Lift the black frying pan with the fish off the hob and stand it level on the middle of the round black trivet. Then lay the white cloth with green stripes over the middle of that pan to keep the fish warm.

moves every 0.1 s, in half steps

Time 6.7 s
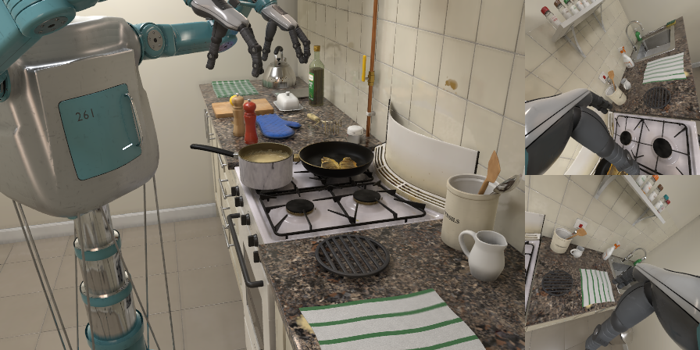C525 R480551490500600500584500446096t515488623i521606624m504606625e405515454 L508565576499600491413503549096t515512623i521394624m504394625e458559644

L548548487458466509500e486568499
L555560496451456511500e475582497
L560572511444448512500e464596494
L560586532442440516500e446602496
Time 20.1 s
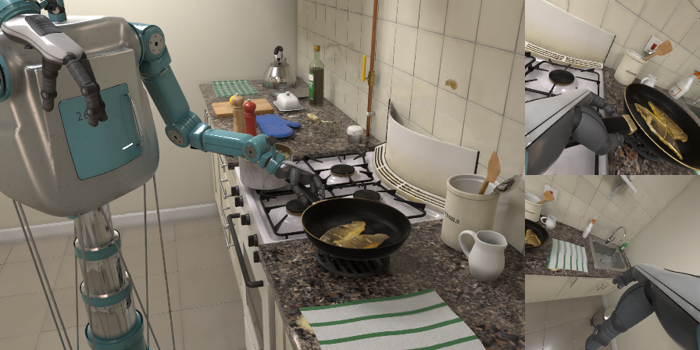C525 R424551421500600500584500446096t515488623i521606624m504606625e341533411 L523652533520545413409477467010t513470623i523429627m505461620e430622607

L497534501500500496500e504500495
L498524499498500495500e501500496
L498516499e501502496
L498512499e501502496
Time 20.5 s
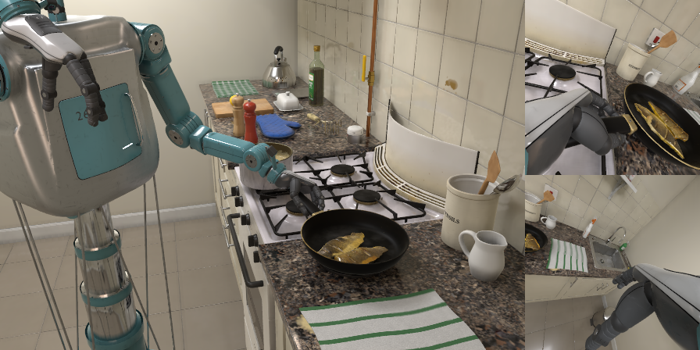C525 R424551421500600500584500446096t515488623i521606624m504606625e340533411 L523659533520548414408478466010t514470623i524429627m505461621e430623606

L500508500e501500498
L499506502e503500499
L497502501e502502501
L497500501e502502501
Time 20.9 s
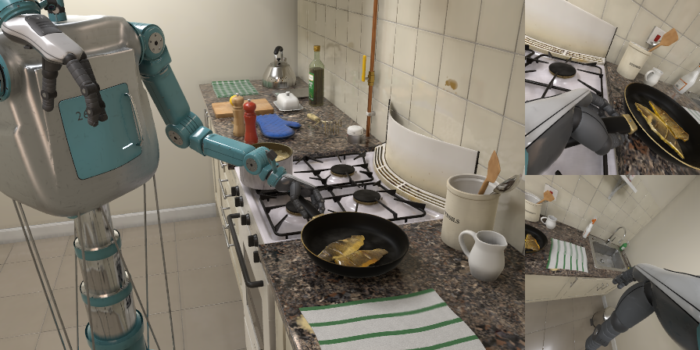C525 R424551421500600500584500446096t515488623i521606624m504606625e340533411 L523661533520547414408478466010t514470623i524429627m505461621e430623605

Le502500501
L497496501496500499500
Li496531488
hold
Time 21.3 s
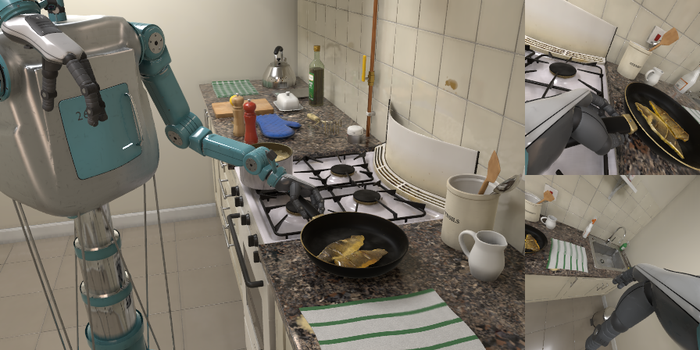C525 R424551421500600500584500446096t515488623i521606624m504606625e340533411 L523661533520548415408478466010t514470623i523430626m505461621e430623605

hold
hold
L499498502
L499500502
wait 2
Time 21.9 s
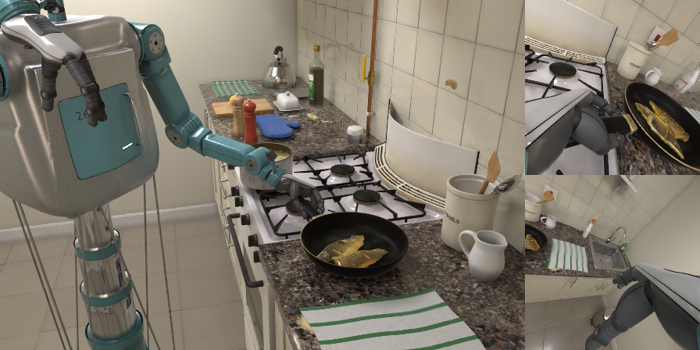C525 R424551421500600500584500446096t515488623i521606624m504606625e340533411 L523661533520548414408479466010t514470623i523430626m505461621e430623605

L498500499501500503500t507478492i497524492m500501499
Lt503492498i498508498
L500500500498500499500t500501500i500499500m500499500
Lt499502500i501498500m500498500
